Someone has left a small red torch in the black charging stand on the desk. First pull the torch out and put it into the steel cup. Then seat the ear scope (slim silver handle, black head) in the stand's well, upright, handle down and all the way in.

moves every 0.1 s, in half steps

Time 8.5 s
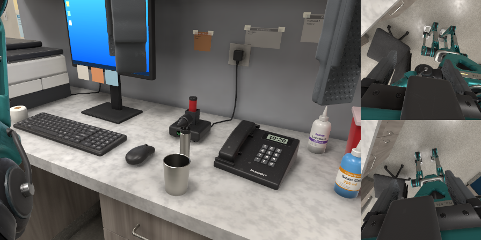C523 R530513279500600500529500404094e529492214 L484512325500600500529500404094e425492351

L500500500500500500460
L501506510500498500460
L506518525502496498460
L512532547505494494468
L518544570507490491500e480532522
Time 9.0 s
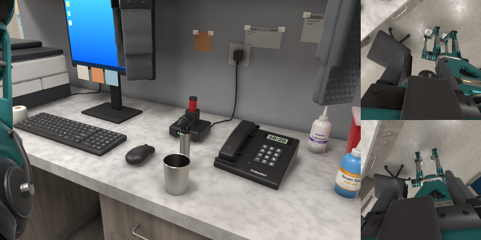C523 R530513279500600500529500404094e529492214 L485516330502600502532501405066e424496355

L518546586509488489500e471530513
L517542594511486489500e473530512
L519538598511484489500e475526508
L519532600511484487500
L519528602513482485500
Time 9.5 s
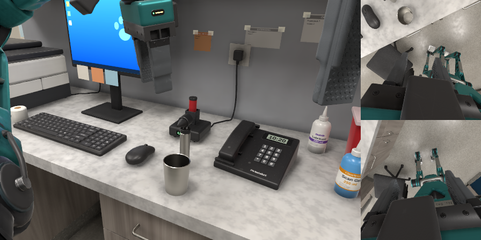C523 R530513279500600500529500404094e529492214 L491529359513598513546505411052e418505359

L522526607513482485500e496534524
L522524607513482487500
L520524604513480485500
L520526604515480485500
L520524604515480485500
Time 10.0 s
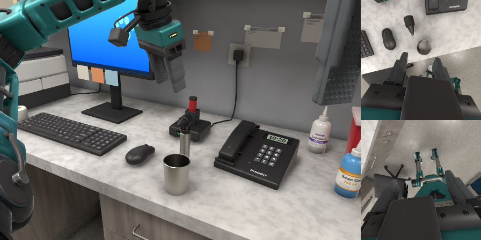C523 R530513279500600500529500404094e529492214 L497536388522594528562508422052e418515365

L520524604513480485500
L520526604513482485500
L522528605513482485500
L523526603513480485500
L522526605515480485500
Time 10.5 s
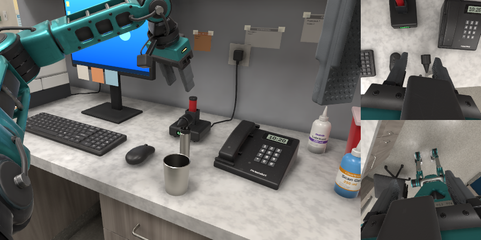C523 R530513279500600500529500404094e529492214 L503544416528586543576507435052e421521370

L522524607515482485500
L522524607513482485500
L520526606511482485500
L519530602511484487500
L519536600513484487500
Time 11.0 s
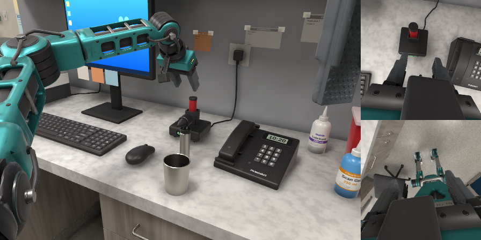C523 R530513279500600500529500404094e529492214 L508552445530577556586504449052e430522373

L520542592511486487500
L517544580509488489500
L512536561509490491500
L508522541507494495500
L506510521
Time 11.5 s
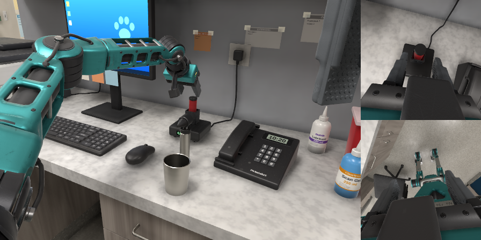C523 R530513279500600500529500404094e529492214 L511562462530571564590501457052e442522374

L503502506502498498500
hold
L500500500500500498500
hold
hold
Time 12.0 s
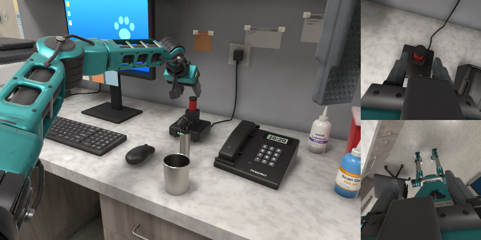C523 R530513279500600500529500404094e529492214 L511562462530571564591500458052e443523374

L503504506
L507512515
L508524525
L509532531
L511530531
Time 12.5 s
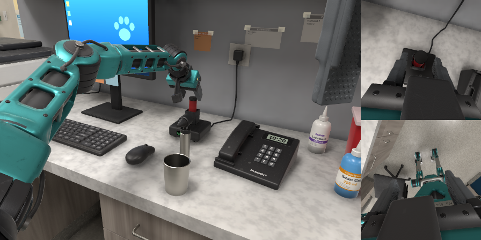C523 R530513279500600500529500404094e529492214 L513568468530571564591500458052e449524375

L510524523
L506518517
L505514513
L503510508
hold
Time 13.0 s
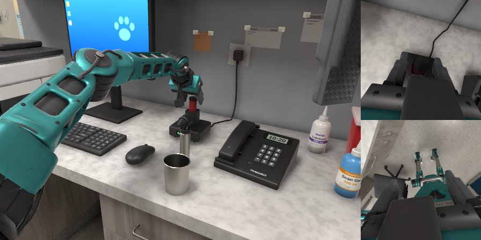C523 R530513279500600500529500404094e529492214 L515572471530571564591500458052e457528375

hold
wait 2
L500500500500500500460
L500500500500500500460
L500500500500500500460
L500500500500500500460
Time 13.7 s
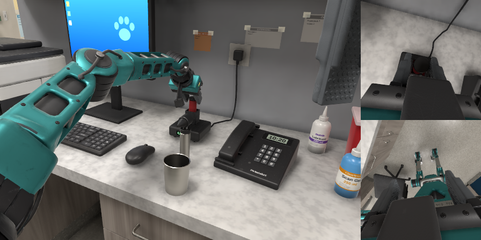C523 R530513279500600500529500404094e529492214 L515572471530570564591500458033e457528375

L500500500500500500462
hold
hold
L500494500
L500484502
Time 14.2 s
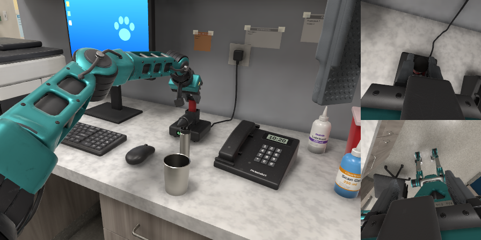C523 R530513279500600500529500404094e529492214 L515571472530571564591500458029e457528375

L500468500
L500456500
L500450500
L500452500
L500462500
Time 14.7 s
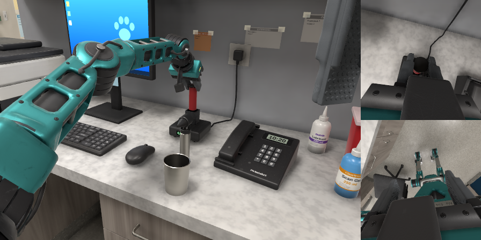C523 R530513279500600500529500404094e529492214 L515559472530571564591500458029e459525374

L500476500
L500490500
L500496500
hold
hold
L499484492
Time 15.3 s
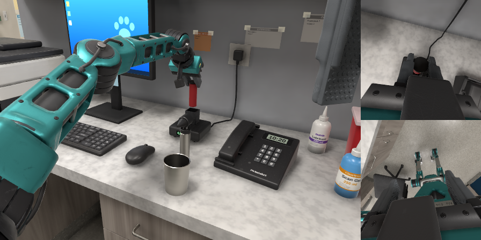C523 R530513279500600500529500404094e529492214 L515557471530571564591500458029e460524374

L496462484500498500500
L495436469500494500500
L496414457500492500500
L495402451500490500500e478454482
L493404447498490500500
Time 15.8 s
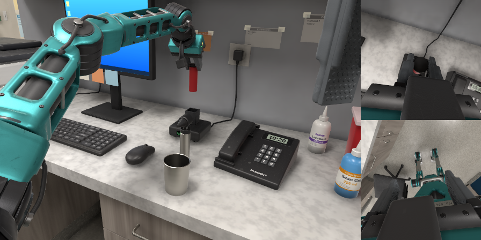C523 R530513279500600500529500404094e529492214 L514538462527570566593500463029e453513371

L489410441498490502500
L486418432500488502500
L485432422500488500500
L486446414500488500500
L482462408498486500500
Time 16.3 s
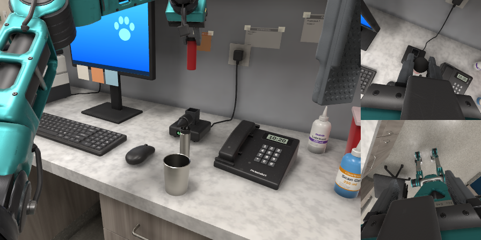C523 R530513279500600500529500404094e529492214 L510517443519570569596500473029e443501363

L479472400498486500500e452476477
L480486396498488502500
L482498394498488502500
L482514394498486502500
L483530398498486500500
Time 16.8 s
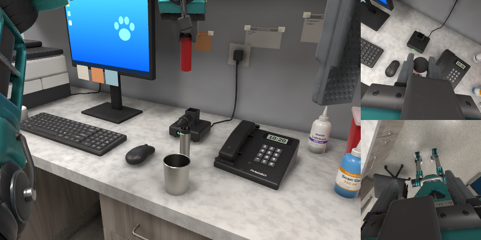C523 R530513279500600500529500404094e529492214 L504514414510570570599500485029e430495357

L486542414498488500500
L490548435498490502500
L493554451498490502500
L494556461498492500500
L495558467498492500500
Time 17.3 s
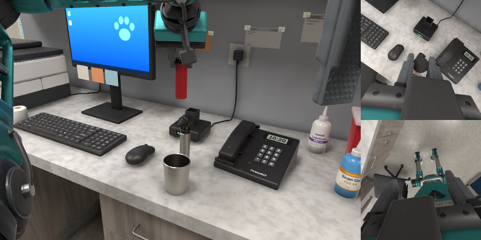C523 R530513279500600500529500404094e529492214 L501527397503570571600500495029e426495354

L495560471500492500500
L496564478500494500500
L498566484498496500500e508514517
L499566488498494500500
L497566488500494500500
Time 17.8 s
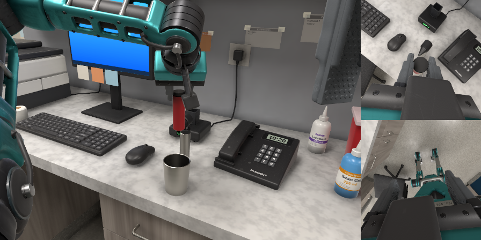C523 R530513279500600500529500404094e529492214 L500545391499571571600500502029e428497358

L497564488500496500500
L495560487500496500500
L497548490
L499534494498498500500
L498518496
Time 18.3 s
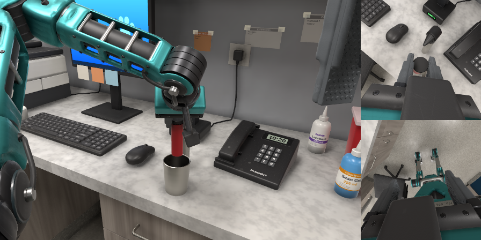C523 R530513279500600500529500404094e529492214 L499560388496571571600500505029e432499361

hold
hold
hold
L500512500502500502500
L502528500504500504500
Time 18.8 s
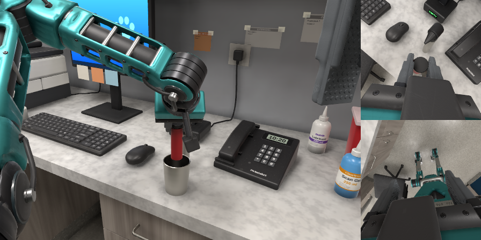C523 R530513279500600500529500404094e529492214 L499562388496570571600501506029e433500361

L502546502504500504500
L500558502504500502500
L498562502
L500558500
L500546500
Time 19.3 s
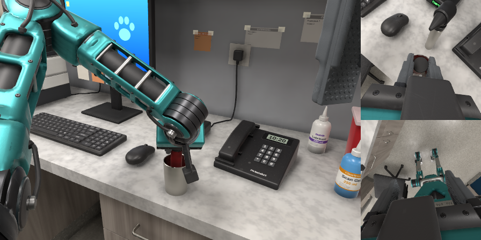C523 R530513279500600500529500404094e529492214 L499578389494569572600502506029e440503365

L500532500
L500522500
L502516500
hold
L500502500
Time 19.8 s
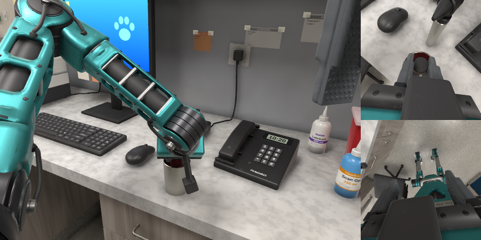C523 R530513279500600500529500404094e529492214 L500582389495569572600502506029e443505366

hold
hold
L500500500500500502515
L500500500500500502505
L500498500500500500500
hold
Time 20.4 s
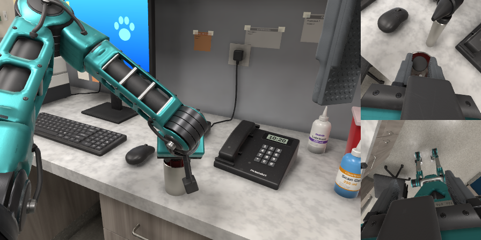C523 R530513279500600500529500404094e529492214 L500582389494569572600503505034e443505366

hold
hold
L500498500
L500486500
L500470500500502500500
L502456504502512498500
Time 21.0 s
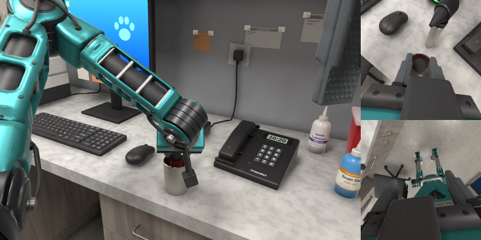C523 R530513279500600500529500404094e529492214 L500578389496569572600503504034e441504365

L501452508502522498500
L502452520502530498500
L503454528504536498500
L503454530504538496500
L503454528504536496500
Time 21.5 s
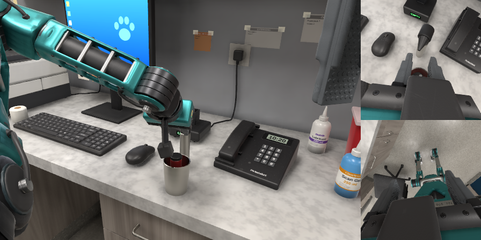C523 R530513279500600500529500404094e529492214 L500564395521566572596500472034e422503360

L501458528504532498500
L502466526504528498500
L502478524502522498500
L500490520502514500500
L499498510
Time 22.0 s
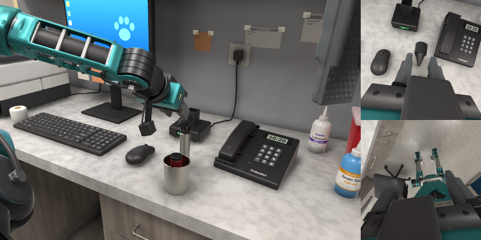C523 R530513279500600500529500404094e529492214 L501558402536564568588500453034e411504354

hold
hold
L505512511500500500518
L512524521
L517532534
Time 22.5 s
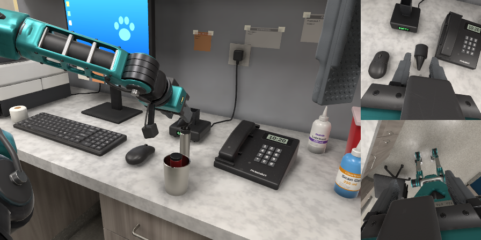C523 R530513279500600500529500404094e529492214 L502562405536564568588500453044e412505356

L521534538
L519532532
L516524524
L510516517
L507512513
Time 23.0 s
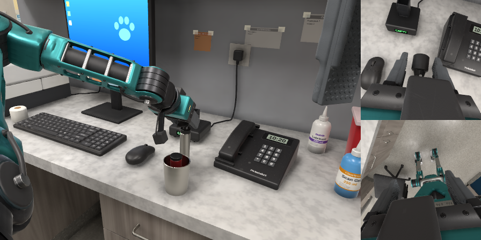C523 R530513279500600500529500404094e529492214 L507568412536564568588500453052e417511363

L503508508
hold
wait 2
L500500500500500500460
L500500500500500500460
L500500500500500500460
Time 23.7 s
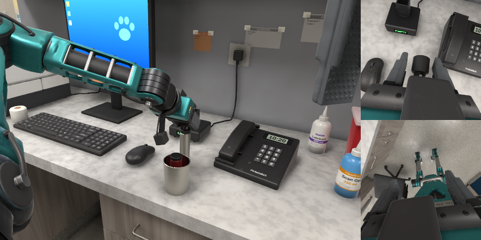C523 R530513279500600500529500404094e529492214 L507569413536564568588500453051e418512364

L500500500500500500460
L500500500500500500460
hold
hold
hold
L500496500
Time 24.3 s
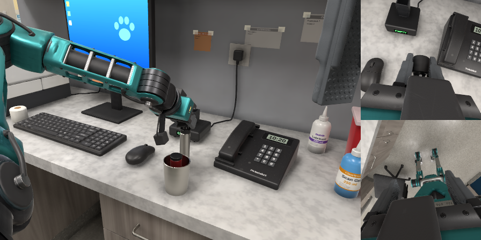C523 R530513279500600500529500404094e529492214 L507569413536564568588500453032e418512364

L500488500
L500470500
L500452502
L500448502
L500458500
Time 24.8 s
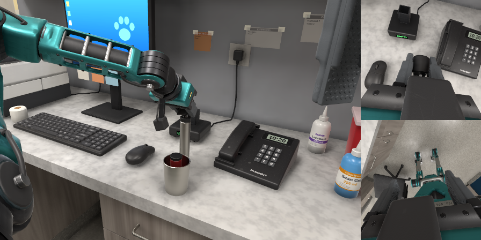C523 R530513279500600500529500404094e529492214 L507560413536564568588501453032e417508361

L500474500500500498500
hold
hold
hold
L502494518
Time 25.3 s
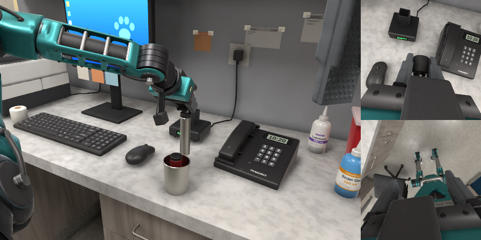C523 R530513279500600500529500404094e529492214 L507558414536564568588500453032e417507360

L504488541500498500500
L508482567500496500500
L510476587500496500500
L511468597500496500500
L513462600502494500500
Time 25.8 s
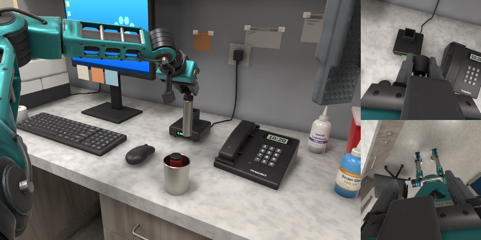C523 R530513279500600500529500404094e529492214 L509552433534565568590500456032e423511366

L515460598502494500500
L515462598502494500500
L515464598502494498500
L513468594502496498500
L512482582502496500500
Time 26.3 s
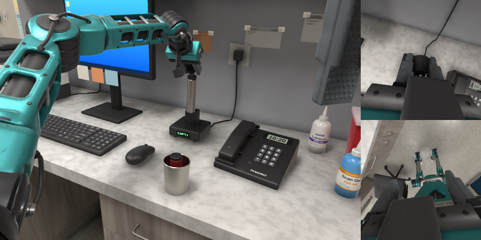C523 R530513279500600500529500404094e529492214 L513543460530565570592500461032e443513371

L512494567
L509500549502498500500
L507502531
L505500514
hold
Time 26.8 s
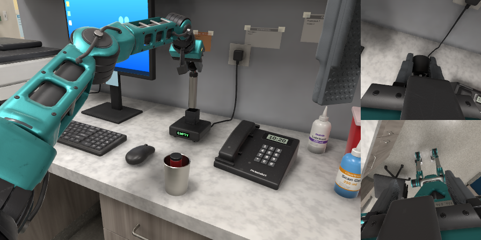C523 R530513279500600500529500404094e529492214 L515543472529564571593500462032e460518372

L500498500
hold
L500500500
L500506498
L500514496
L500518496
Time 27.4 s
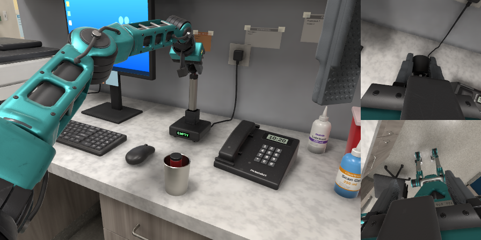C523 R530513279500600500529500404094e529492214 L515546472529564571593500462032e459519372

L500522498
L500530498
L498540498
L498536498
L498526498
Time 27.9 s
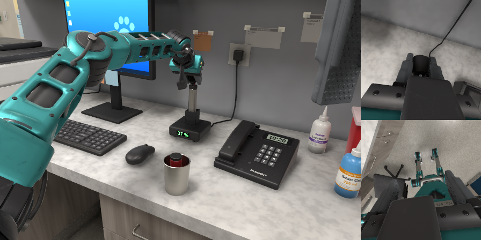C523 R530513279500600500529500404094e529492214 L515555472529564571593500462032e456520373

L500518498
L500514498
hold
L498504500
hold
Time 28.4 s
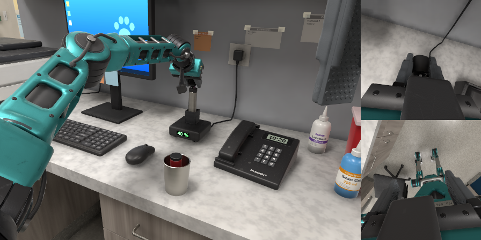C523 R530513279500600500529500404094e529492214 L515557471529564571593500462032e455521373

L500504500
L500506500498500500524
hold
hold
hold
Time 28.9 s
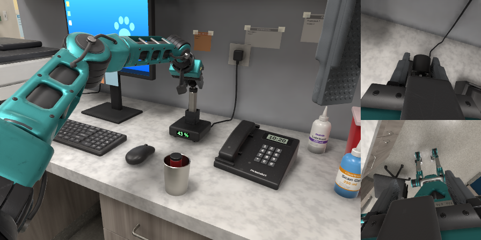C523 R530513279500600500529500404094e529492214 L515558472529564571593500462048e455521373

L500498500
hold
L500498498
L497492492
L492482483
